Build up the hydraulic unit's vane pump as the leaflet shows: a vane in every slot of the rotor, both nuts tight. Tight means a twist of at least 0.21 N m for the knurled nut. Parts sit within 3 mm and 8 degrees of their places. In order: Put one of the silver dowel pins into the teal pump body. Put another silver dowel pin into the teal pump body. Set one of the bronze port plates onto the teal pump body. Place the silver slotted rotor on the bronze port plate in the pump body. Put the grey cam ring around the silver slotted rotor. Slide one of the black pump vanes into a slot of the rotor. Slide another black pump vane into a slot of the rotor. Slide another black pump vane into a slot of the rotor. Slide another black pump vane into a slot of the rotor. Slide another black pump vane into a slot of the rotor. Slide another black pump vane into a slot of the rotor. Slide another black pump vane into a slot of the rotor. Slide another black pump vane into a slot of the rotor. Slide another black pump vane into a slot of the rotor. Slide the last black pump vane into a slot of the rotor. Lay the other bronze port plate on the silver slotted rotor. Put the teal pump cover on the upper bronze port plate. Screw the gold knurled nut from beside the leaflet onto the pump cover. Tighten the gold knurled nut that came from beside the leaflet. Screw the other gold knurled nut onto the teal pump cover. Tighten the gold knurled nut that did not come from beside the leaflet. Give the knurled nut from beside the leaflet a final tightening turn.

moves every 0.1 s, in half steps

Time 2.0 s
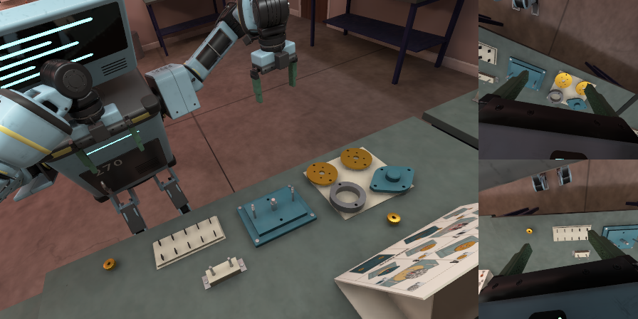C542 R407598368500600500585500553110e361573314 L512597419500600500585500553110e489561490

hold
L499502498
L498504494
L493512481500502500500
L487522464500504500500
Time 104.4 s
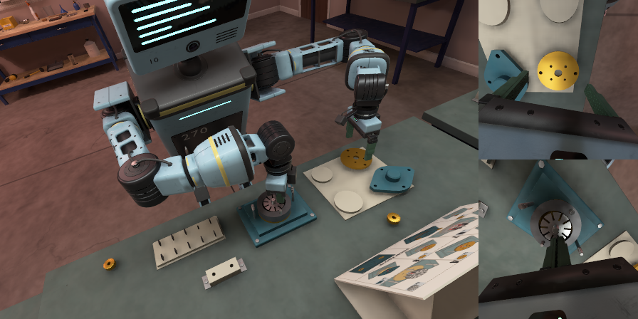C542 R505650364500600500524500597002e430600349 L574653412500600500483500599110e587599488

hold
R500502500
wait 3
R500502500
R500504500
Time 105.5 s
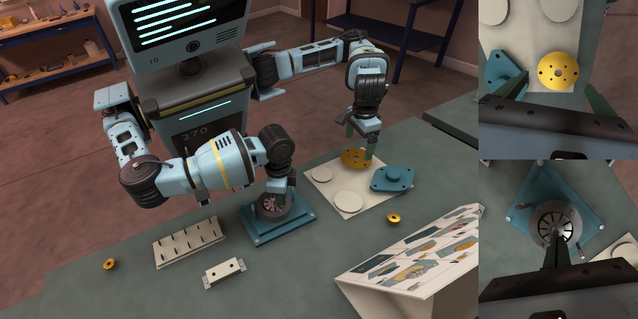C542 R505653364500600500524500597002e430601349 L574653412500600500483500599110e587599488

R500504500500500500508
hold
hold
R500500500500500500505
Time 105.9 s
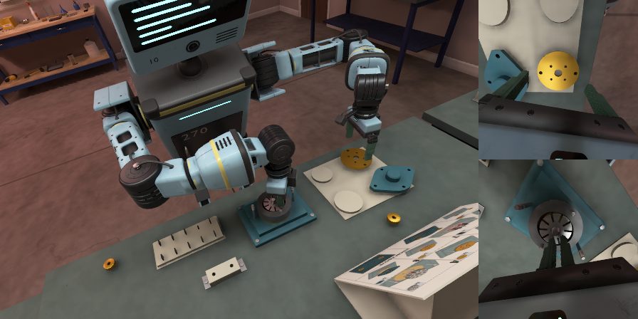C542 R505653364500600500524500597010e430601349 L574653412500600500483500599110e587599488

hold
hold
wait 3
R500496500
R500482500
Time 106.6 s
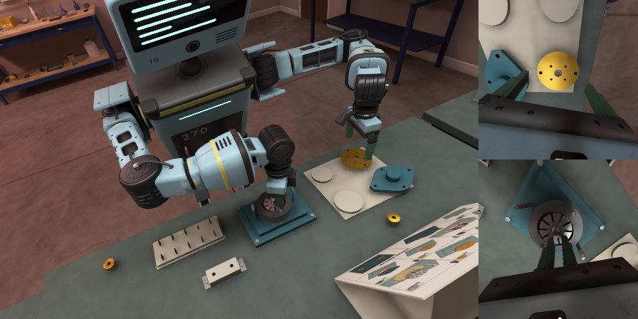C542 R505653364500600500524500597015e430601349 L574653412500600500483500599110e587599488

R500466500
R501454502
R500450500
R500460500
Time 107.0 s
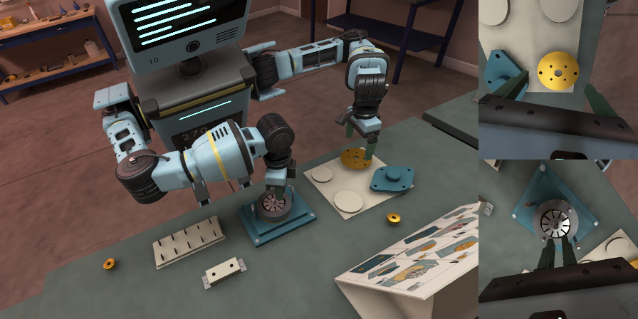C542 R505644364500600500524500597015e430596349 L574653412500600500483500599110e587599488

R499478498
R502490499
hold
R500500500
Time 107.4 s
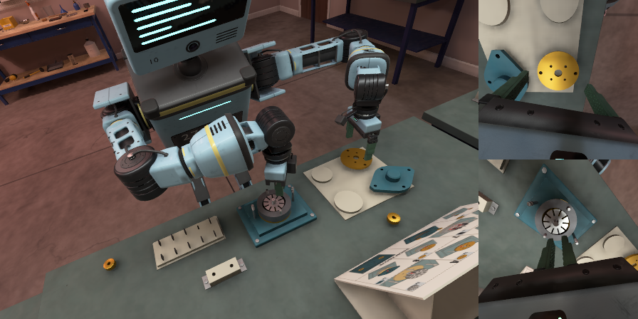C542 R505641364500600500524500597015e430595349 L574653412500600500483500599110e587599488

hold
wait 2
R494500500500504500500
R485500499500508500500
R470502500500516500500e474494486
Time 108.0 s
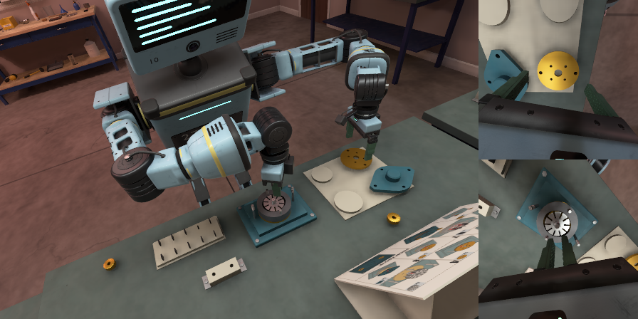C542 R503641364500600500528500596015e429595348 L574653412500600500483500599110e587599488

R460502500500524500500
R450500497500530500500
R446502499500532500500
R444502499500532500500
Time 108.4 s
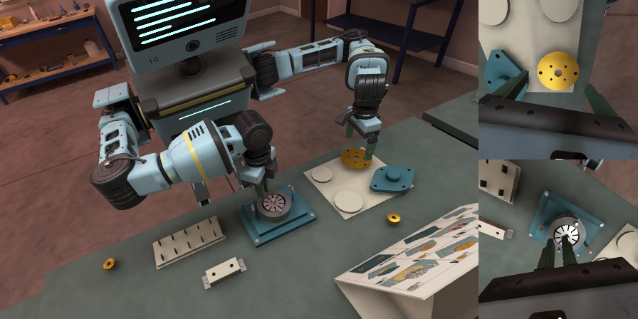C542 R492641364500600500549500587015e419594344 L574653412500600500483500599110e587599488

R446502499501530502500
R445502497501530502500
R444504498500532500500
R440508499500532500500
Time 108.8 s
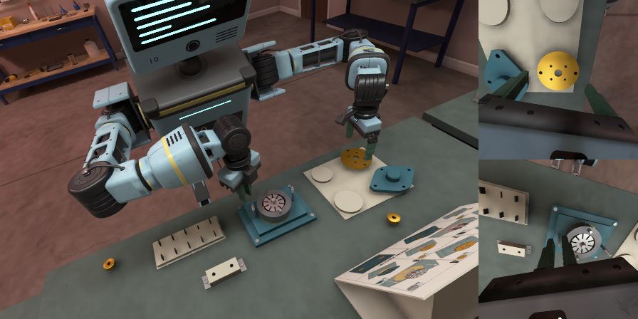C542 R480642363500600500568500573015e408595340 L574653412500600500483500599110e587599488

R436516500501530502500
R427526499501532502500
R422532497500532500500
R418536499500532500500e417514495
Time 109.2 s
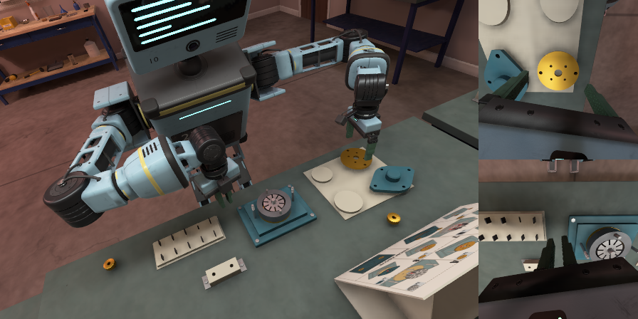C542 R464648363500600500584500555015e393598338 L574653412500600500483500599110e587599488

R419536500502530499500
R430536501500526500500
R446538499501520502500
R468538499501512502500
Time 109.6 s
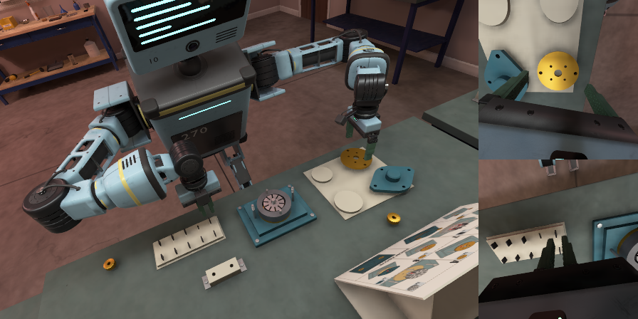C542 R450656363500600500592500539015e378602339 L574653412500600500483500599110e587599488

R487536499
R497536499500502500500
R502532499
R500524500
